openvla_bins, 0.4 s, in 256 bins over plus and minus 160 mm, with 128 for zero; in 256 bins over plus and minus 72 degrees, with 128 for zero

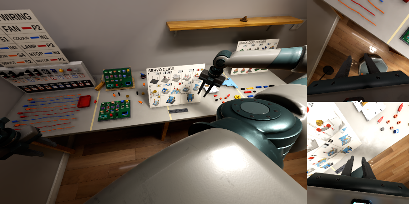R 340 -58 715, -1 59 81, 79 50 -36, 31. L -544 242 524, 0 59 81, 66 -61 44, 50. Base. Head -33 54. Camera 693, 0 -59 -81

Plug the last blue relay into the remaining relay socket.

218 141 145 128 121 118 62 128 128 128 128 128 128 99 128 128 128 128 128
